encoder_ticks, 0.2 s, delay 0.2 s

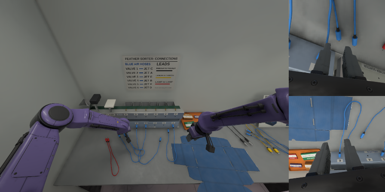R joints 159 12 -3 129 -16 -24 7, 427 -275 243, 17 3 -99, -18 98 0, 30. L joints 104 17 36 91 -92 -49 117, 569 162 77, 36 13 -92, -34 94 0, 27. Torso joints 835. Base. Head 0 38. Camera 137 0 784, 79 0 -62, 0 -100 0
3854,2189,2018,3518,1871,1779,2130,30,3226,2247,2460,3080,997,1491,3378,27,835,0,0,2048,2048,2481

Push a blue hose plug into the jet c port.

3850,2188,2018,3517,1869,1783,2129,30,3215,2235,2457,3080,1040,1433,3523,27,837,0,0,2048,2047,2481
